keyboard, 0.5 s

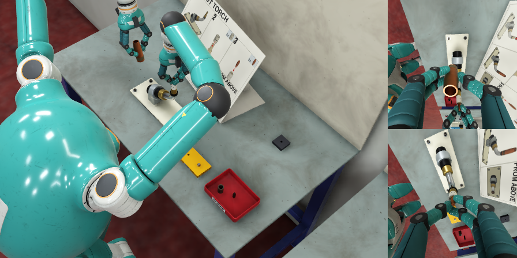R -38 1215 1067, 0 100 0, 92 0 39, 0, tips 0 -7 145, 12 10 147, -12 -1 142. L -158 1205 1189, 15 97 -21, 82 0 57, 13, tips 0 16 145, 12 -12 146, -12 -16 146. Base. Camera 2233, 2 81 58, 100 -2 0

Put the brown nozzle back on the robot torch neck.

R> a1 s1 e7 L> x13
